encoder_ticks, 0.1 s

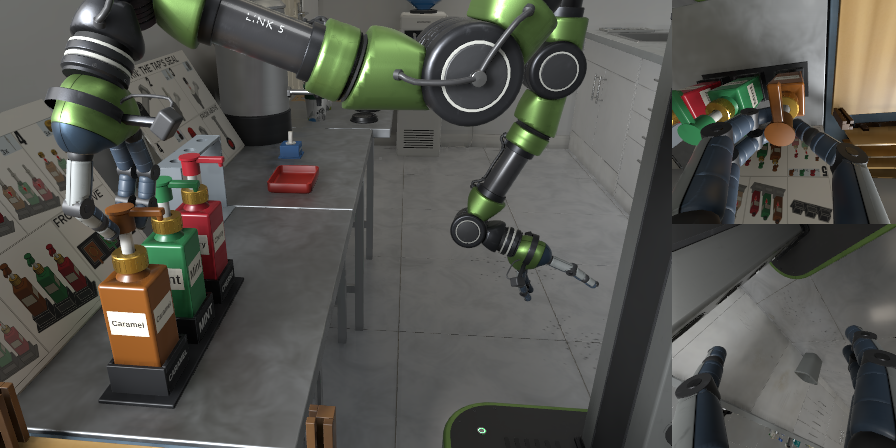R joints -5 -4 31 18 -101 35, 16 -206 604, -65 -15 -75, 69 -52 -50, 126, tips 0 -75 146, 12 74 147, -12 74 147. L joints 11 29 82 -30 -93 -119, 642 373 988, 4 -10 -99, 21 97 -9, 11, tips 0 15 143, 12 -16 146, -12 -11 145. Torso joints 692. Base. Camera 348 871 1217, 12 -91 -41, -99 -12 -2
1988,1998,2406,2254,896,2450,126,0,-75,146,12,74,147,-12,74,147,2174,2381,2985,1701,992,697,11,0,15,143,12,-16,146,-12,-11,145,692,0,0,2048

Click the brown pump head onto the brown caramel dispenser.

1986,1998,2408,2255,894,2452,126,0,-75,146,12,74,147,-12,74,147,2174,2380,2963,1701,1003,704,0,0,-4,135,12,5,137,-12,2,140,691,0,0,2048
